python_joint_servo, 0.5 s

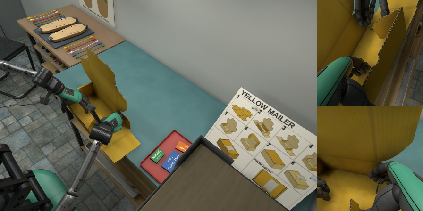R joints 20 39 -20 107 57 -56 43, 516 -130 54, -4 67 -74, 100 -3 -8, 73, tips 14 3 124, 21 91 125, 4 91 125, -12 91 122, -28 91 108. L joints 57 37 -69 111 43 -70 33, 451 26 22, -8 7 -99, -81 58 10, 87, tips 14 4 124, 21 -99 125, 4 -97 125, -13 -99 122, -28 -99 105. Torso joints 271. Base. Camera 254 -634 826, 50 40 -76, 71 -70 10
right.servo_j([0.352, 0.685, -0.346, 1.875, 1.000, -0.983, 0.742])
right.gripper.move(0.073)
right.move_thumb(0.014, 0.003, 0.124)
right.move_index(0.021, 0.091, 0.125)
right.move_middle(0.004, 0.091, 0.125)
right.move_ring(-0.012, 0.091, 0.122)
right.move_little(-0.028, 0.091, 0.108)
left.servo_j([0.992, 0.649, -1.206, 1.942, 0.759, -1.226, 0.580])
left.gripper.move(0.087)
left.move_thumb(0.014, 0.004, 0.124)
left.move_index(0.021, -0.099, 0.125)
left.move_middle(0.004, -0.097, 0.125)
left.move_ring(-0.013, -0.099, 0.122)
left.move_little(-0.028, -0.099, 0.105)
torso.move(0.271)
base.move(0.000, 0.000, 0.000)

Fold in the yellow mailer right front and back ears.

right.servo_j([0.343, 0.677, -0.361, 1.908, 0.971, -1.016, 0.801])
right.gripper.move(0.071)
right.move_thumb(0.015, 0.004, 0.124)
right.move_index(0.021, 0.090, 0.126)
right.move_middle(0.004, 0.090, 0.125)
left.servo_j([0.994, 0.630, -1.217, 1.898, 0.791, -1.240, 0.559])
left.gripper.move(0.094)
left.move_thumb(0.015, 0.005, 0.124)
left.move_middle(0.004, -0.109, 0.126)
